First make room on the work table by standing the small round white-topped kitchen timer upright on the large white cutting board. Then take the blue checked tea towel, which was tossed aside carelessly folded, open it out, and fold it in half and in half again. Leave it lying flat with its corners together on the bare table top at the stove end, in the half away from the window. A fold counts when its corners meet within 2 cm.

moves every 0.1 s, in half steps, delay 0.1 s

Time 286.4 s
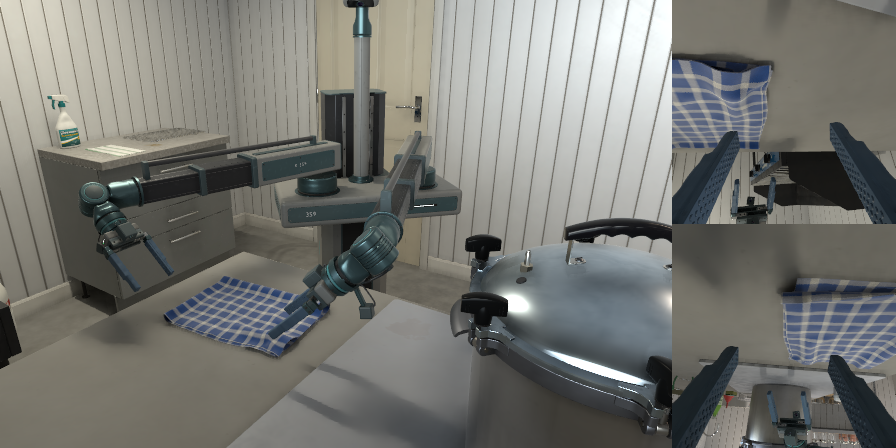C520 R396619491563566459555500584079e376579534 L472621450429568517477500403080e523579465

R502474500e504474496 L502474500e496474500
R502490502
hold
hold
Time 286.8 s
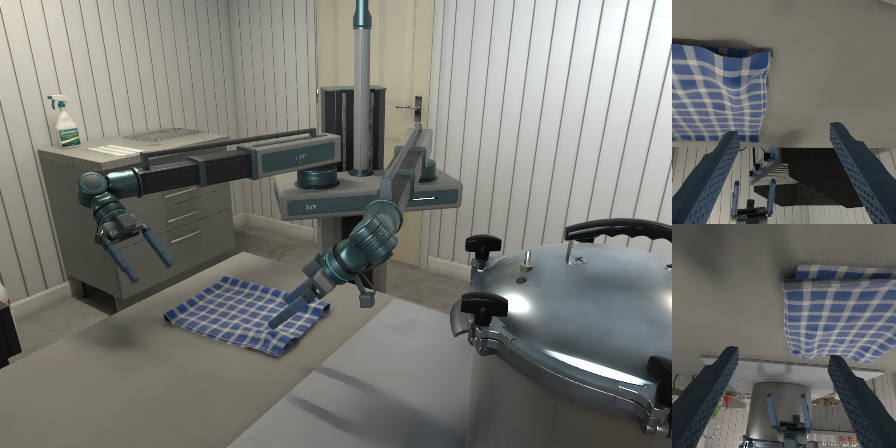C520 R396618491563567460554500584079e376576534 L472619450430569516477500403080e522576465

hold
R504504502501498506500
R506516503503494512497
R508528505506492521500
R508536505509490527500
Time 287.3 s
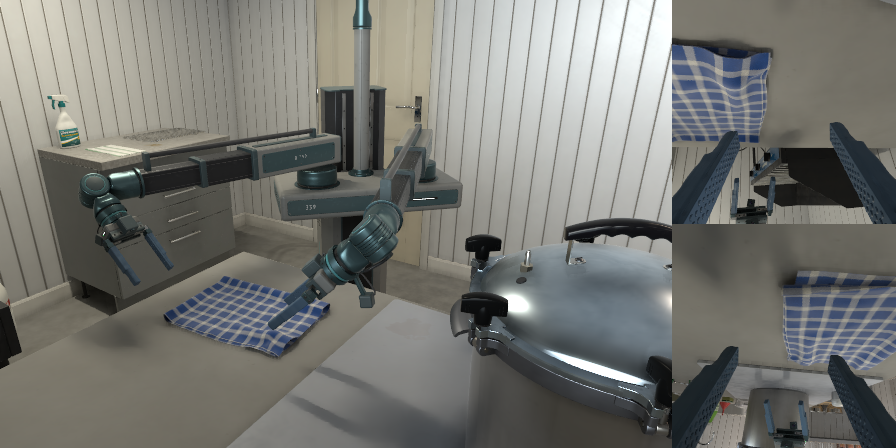C520 R397621491559572463552502585079e380576532 L472619450429569516477500403080e522576465

R510538503511488529500
R510536503511488531496
R510532505509488531500
R508528505509488531500
